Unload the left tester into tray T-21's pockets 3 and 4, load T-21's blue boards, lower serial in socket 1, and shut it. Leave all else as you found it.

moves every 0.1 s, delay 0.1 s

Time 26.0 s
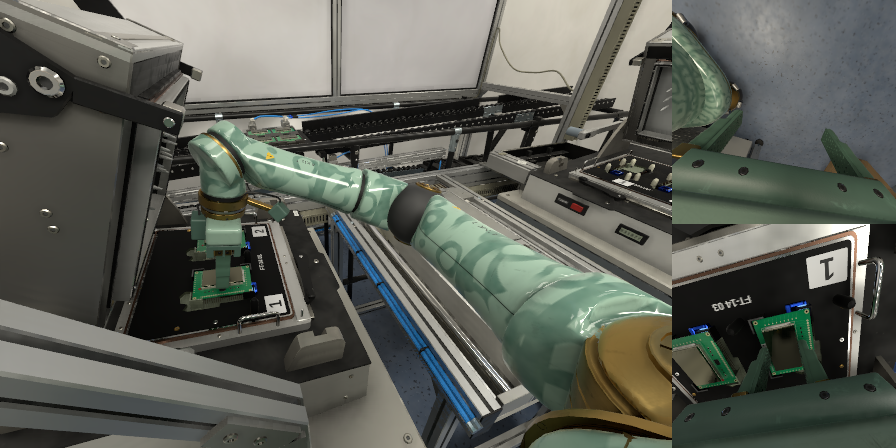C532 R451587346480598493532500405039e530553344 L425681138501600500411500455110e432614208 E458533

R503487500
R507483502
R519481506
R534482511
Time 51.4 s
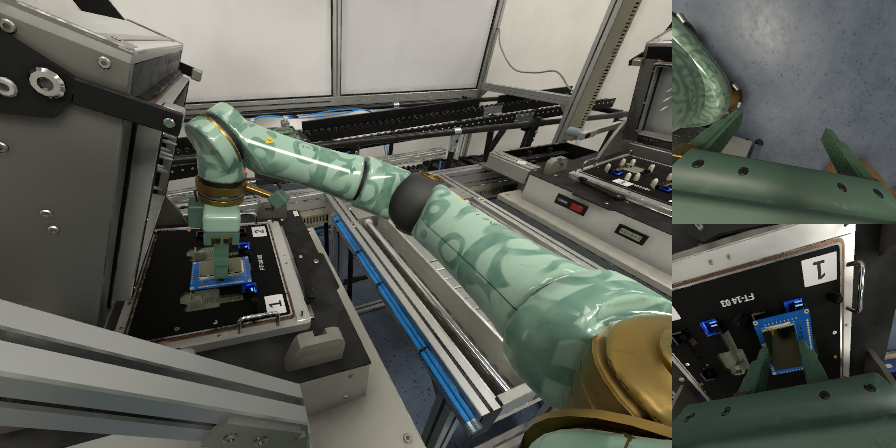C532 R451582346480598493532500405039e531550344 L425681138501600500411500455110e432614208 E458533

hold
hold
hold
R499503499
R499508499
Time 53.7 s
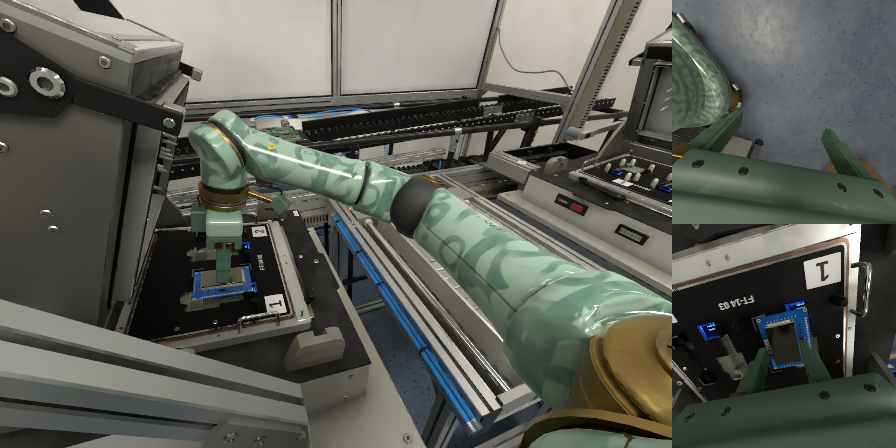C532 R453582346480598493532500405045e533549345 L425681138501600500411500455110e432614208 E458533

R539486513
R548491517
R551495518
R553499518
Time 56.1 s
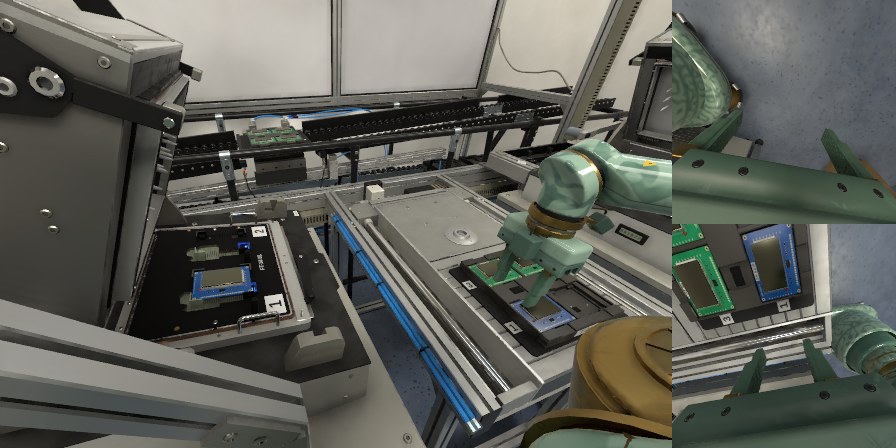C532 R584594342491600497533500405052e623529281 L425681138501600500411500455110e432614209 E458533

R549516515e500501498
R541517515
R530517512
R516515507
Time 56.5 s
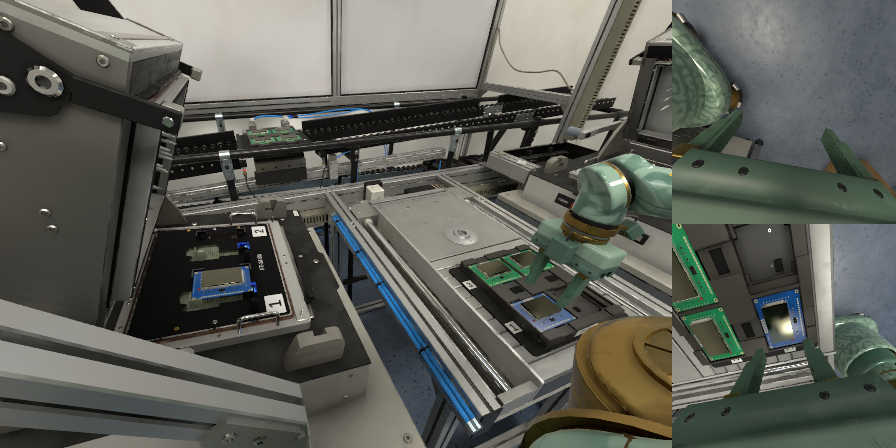C532 R602600347492600496533499405052e623530280 L425681138501600500411500455110e432614208 E458533

R506513503
R501509501
R499505501
R499503500
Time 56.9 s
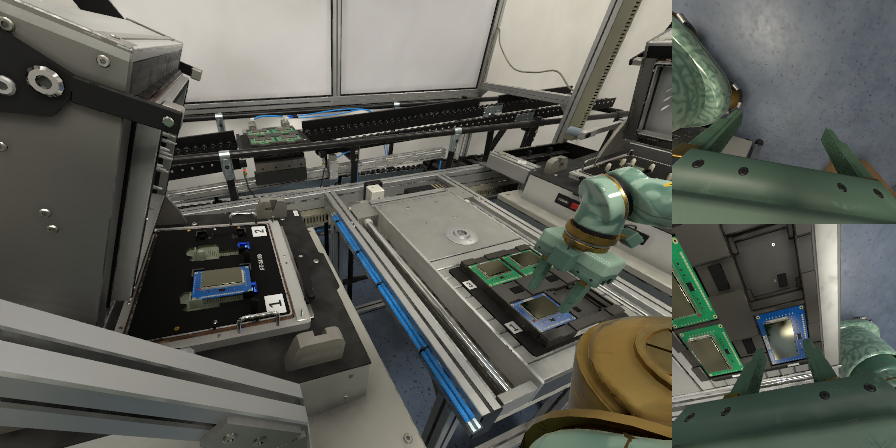C532 R604605347492600496532499405052e623531282 L425681138501600500411500455110e432614208 E458533

R500502500
R500501500
hold
hold
hold
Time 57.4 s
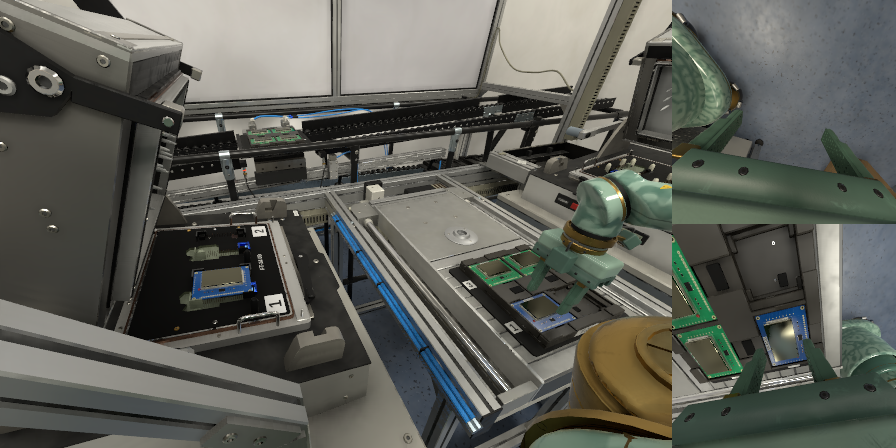C532 R604605347492600497532499405052e623531282 L425681138501600500411500455110e432614208 E458533

R500506500
R500511501
R500511501
R500508500
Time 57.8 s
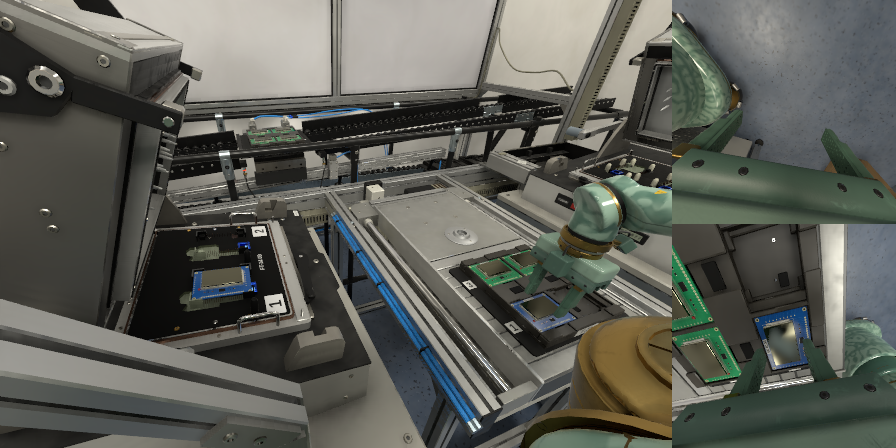C532 R604608348492600496533499405052e623532282 L425681138501600500411500455110e432614208 E458533

R500505499
R500503500
R500502500
hold
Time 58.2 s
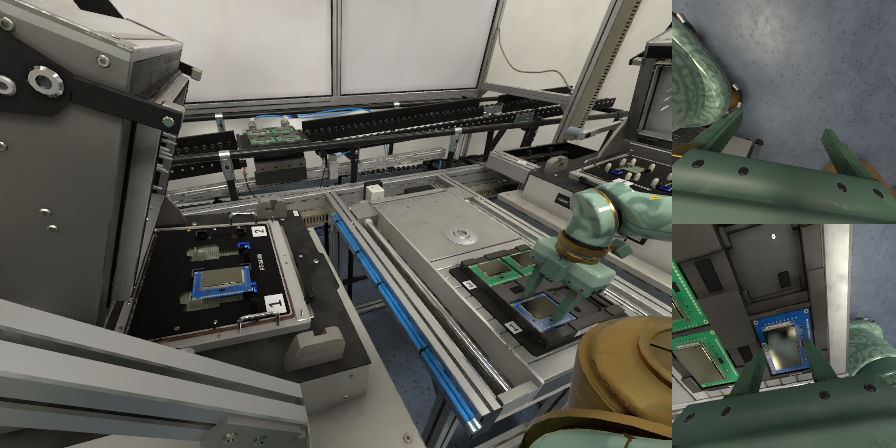C532 R604611348492600496533499405052e623533283 L425681138501600500411500455110e432614208 E458533

hold
R500500500501500500460
R500500500501500500460e501504498
R500499499500500500460
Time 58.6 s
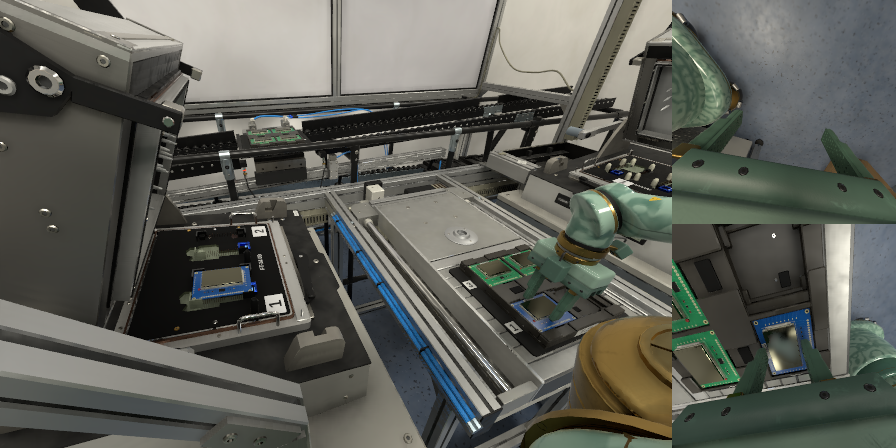C532 R603611348492600497532500405039e623534283 L425681138501600500411500455110e432614208 E458533

R500499499500500500490
R500500500500500500490
R500500500500500500490
hold
hold
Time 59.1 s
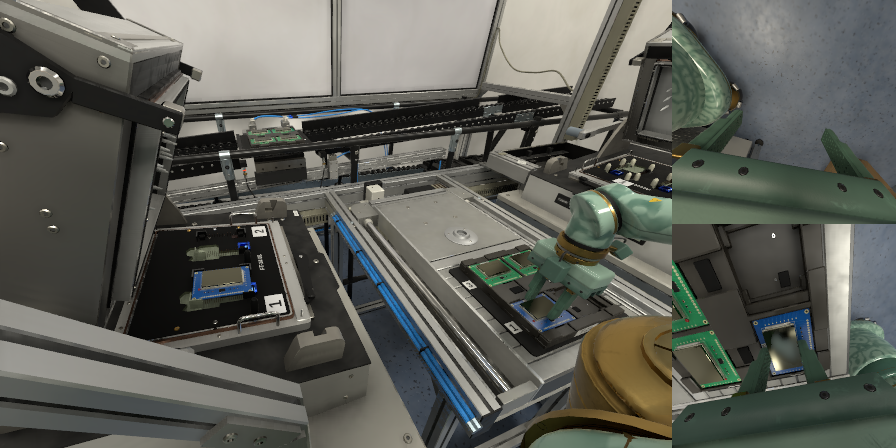C532 R603611348492600497532500405039e623534283 L425681138501600500411500455110e432614208 E458533

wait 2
R500496500
R500492500
R500487500
R499482499
R490475495
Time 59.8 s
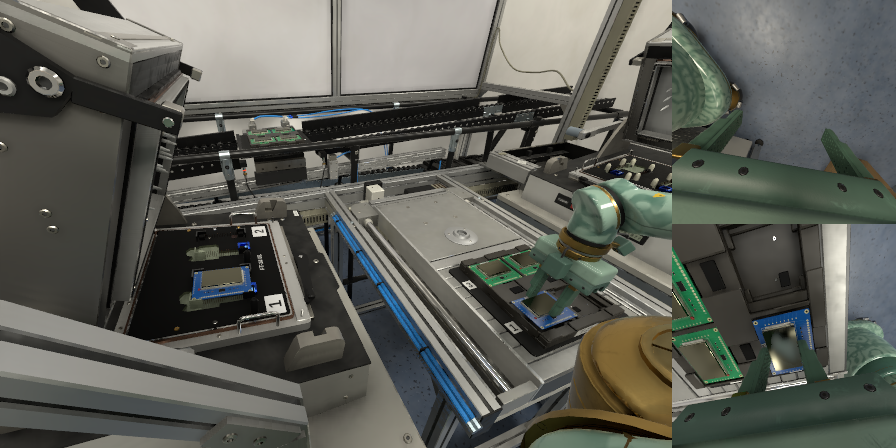C532 R603607348492600497532500405039e623532282 L425681138501600500411500455110e432614208 E458533

R478470491
R465472487e499494497
R456478485e500499500
R450483488e499502509
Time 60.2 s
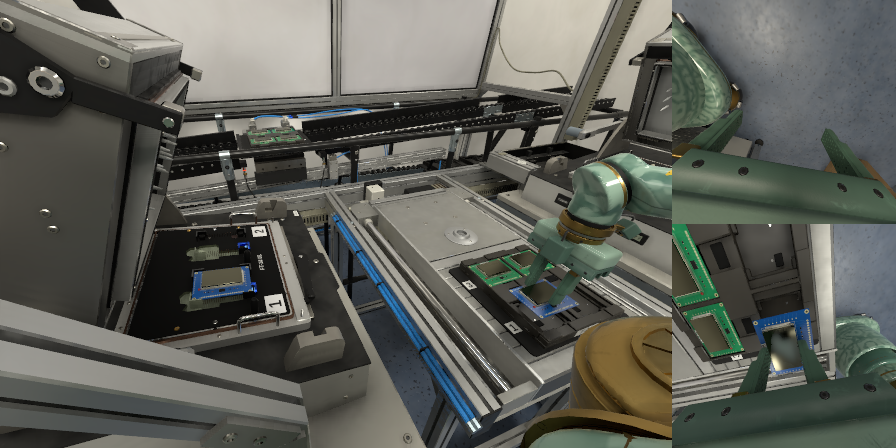C532 R593596344493600498532500405039e623529280 L425681138501600500411500455110e432614209 E458533

R448485493499500501500e497504520
R447487502499500502500
R447489510
R448490516499500502500
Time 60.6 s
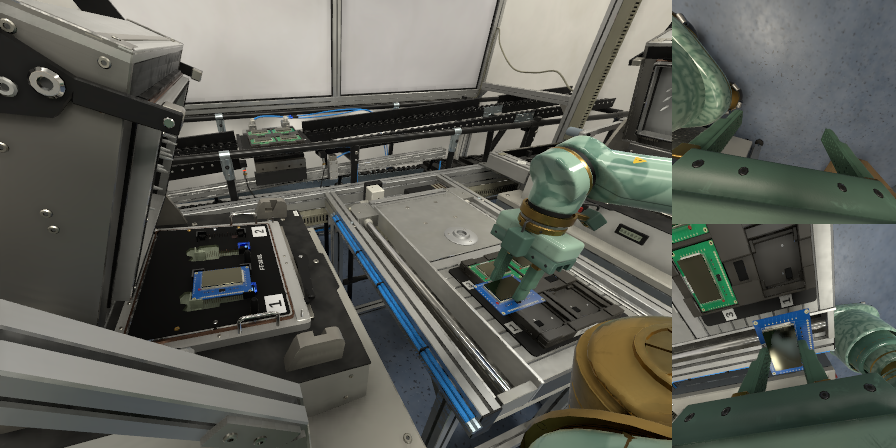C532 R574591342492600497532500405039e622530287 L425681138501600500411500455110e432614209 E458533

R450490521499500502500
R452491525499500503500
R453492527
R454493529500500502500
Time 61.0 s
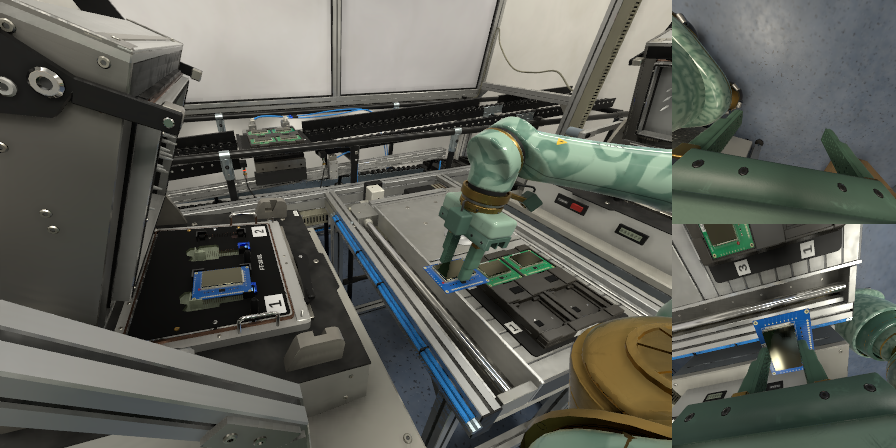C532 R550586353489599495532499405039e610536313 L425681138501600500411500455110e432614208 E458533

R454493530500500502500
R454492530500500503500
R453492530
R454492530501500502500e454512533
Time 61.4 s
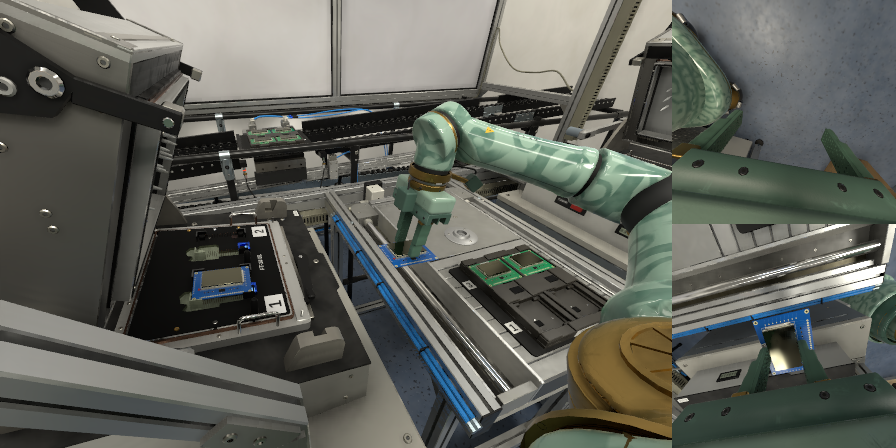C532 R533584364487599494532499405039e598543327 L425681138501600500411500455110e432614208 E458533

R454492530501500502500
R454491530501500503500
R453492528
R452493526500500502500
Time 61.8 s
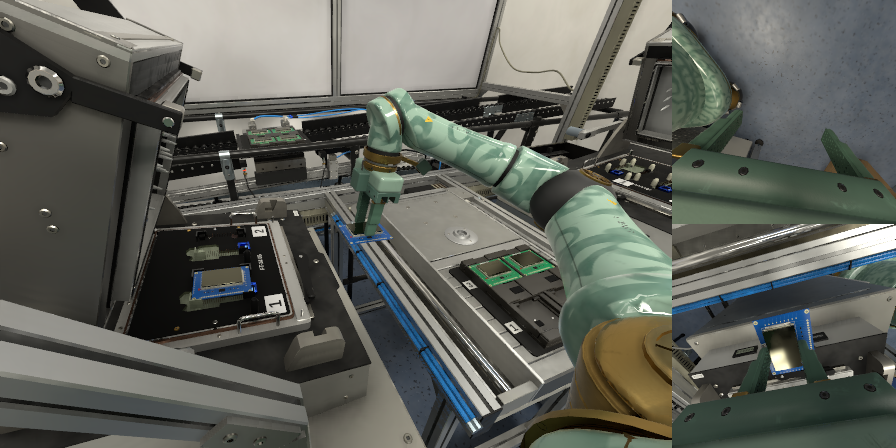C532 R511581378483598493532499405039e573546342 L425681138501600500411500455110e432614208 E458533

R451493523500500502500
R449493518
R448494512501500502500
R446495504
